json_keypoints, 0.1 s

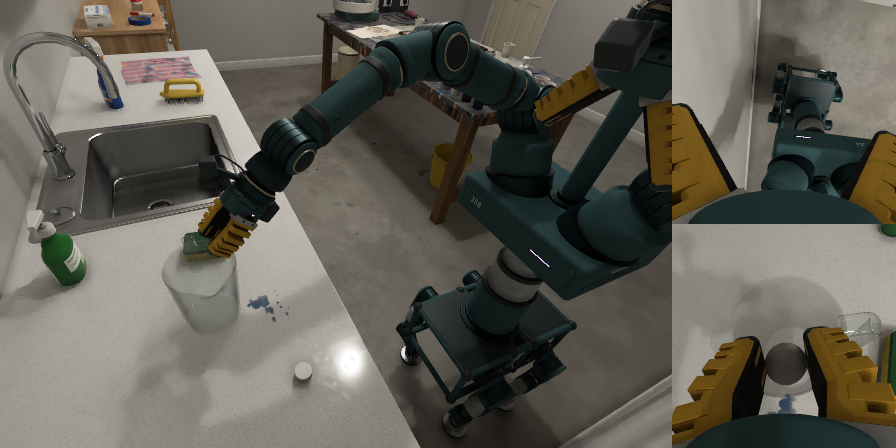R 845 -68 188, 71 10 -70, 14 -99 0, 27. L 488 212 450, 0 0 -100, 0 -100 0, 87. Camera 854 378 609, -34 -66 -67, -91 41 6
{"right": {"points": [759.5, -80.8, 271.7, 841.4, -45.1, 188.2, 848.1, -91.9, 188.1]}, "left": {"points": [488.3, 212.3, 569.5, 488.4, 158.9, 449.5, 488.4, 265.8, 449.5]}}

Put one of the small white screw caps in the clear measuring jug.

{"right": {"points": [762.4, -80.4, 270.9, 845.1, -47.6, 187.8, 851.0, -88.5, 187.8]}, "left": {"points": [487.9, 212.6, 569.7, 488.0, 159.1, 449.7, 487.9, 266.1, 449.7]}}
